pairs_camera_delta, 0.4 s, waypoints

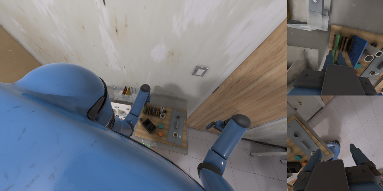R 516 265 693, 0 57 82, 79 50 -35, 94. L 13 78 909, 0 57 82, 97 18 -13, 18. Base. Head 38 55. Camera 936, 0 -57 -82

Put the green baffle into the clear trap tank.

R: position x=+0 y=+0 z=+0 | L: position x=+1 y=+30 z=+43 | base forward=+0 left=+0 turn_left=+0.0
